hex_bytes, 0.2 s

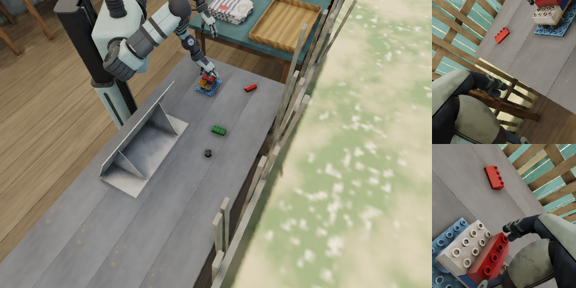R -30 877 941, 0 100 0, 88 0 -47, 80, tips 13 -6 104, 20 89 104, 5 85 105, -8 34 55. L -35 820 1217, 0 100 0, -74 0 67, 78, tips 13 6 104, 20 -84 106, 5 -85 105, -8 -34 55. Base. Camera 945, 1 86 52, 100 -1 0

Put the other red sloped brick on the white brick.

80080080080080080002A8008008008008008008008008008008008008008008007F97FA800054800800800800800800800800800800800800800800800
